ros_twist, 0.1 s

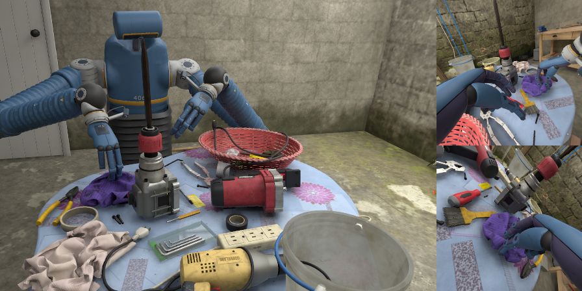R 881 -125 762, 8 2 -100, 96 26 9, 2, tips 14 33 144, 24 52 142, 5 49 142, -9 36 57. L 819 70 863, 6 -59 -80, -96 17 -21, 46, tips 15 -11 144, 23 -71 142, 6 -72 142, -9 -31 70. Camera 1753 -85 1203, -88 28 -38, 28 96 4

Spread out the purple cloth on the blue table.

right_twist: {linear: {x: -0.005, y: 0.009, z: 0.167}, angular: {x: 0.00, y: 0.00, z: 0.00}}
right_gripper: {position: 0.000}
right_thumb: {thumb_x: 0.000, thumb_y: 0.000, thumb_z: 0.000}
right_index: {index_x: 0.000, index_y: 0.000, index_z: 0.000}
right_middle: {middle_x: 0.000, middle_y: 0.000, middle_z: 0.000}
right_ring: {ring_x: 0.000, ring_y: 0.000, ring_z: 0.000}
left_twist: {linear: {x: 0.000, y: 0.000, z: 0.000}, angular: {x: 0.00, y: 0.00, z: 0.00}}
left_gripper: {position: 0.046}
left_thumb: {thumb_x: 0.000, thumb_y: 0.000, thumb_z: 0.000}
left_index: {index_x: 0.000, index_y: 0.000, index_z: 0.000}
left_middle: {middle_x: 0.000, middle_y: 0.000, middle_z: 0.000}
left_ring: {ring_x: 0.000, ring_y: 0.000, ring_z: 0.000}
